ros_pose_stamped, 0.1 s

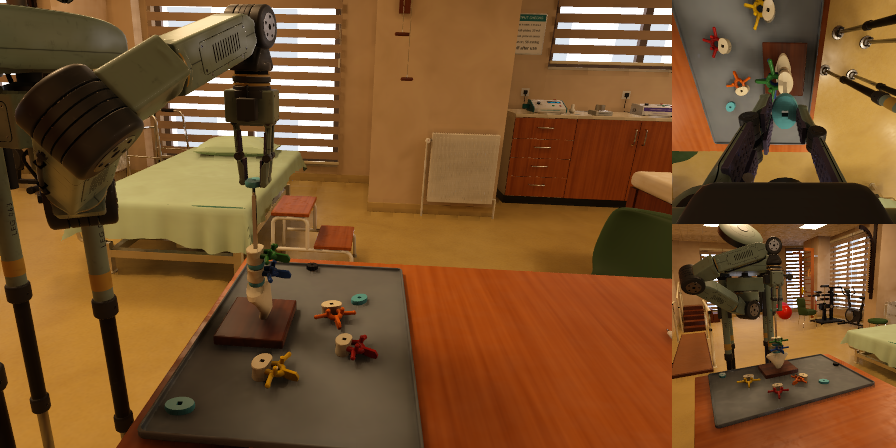R 500 119 313, 0 0 -100, -98 -21 0, 27. Base. Camera 874 -642 501, -26 91 -32, 96 29 2
pose: {position: {x: 0.4999, y: 0.1187, z: 0.3128}, orientation: {x: 0.779, y: -0.627, z: -0.001, w: 0.000}}
gripper: {position: 0.0266}
base: {forward: 0.0000, left: 0.0000, turn_left: 0.000}

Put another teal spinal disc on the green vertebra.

pose: {position: {x: 0.4999, y: 0.1186, z: 0.3079}, orientation: {x: 0.779, y: -0.627, z: -0.001, w: 0.000}}
gripper: {position: 0.0219}
base: {forward: 0.0001, left: 0.0000, turn_left: 0.000}
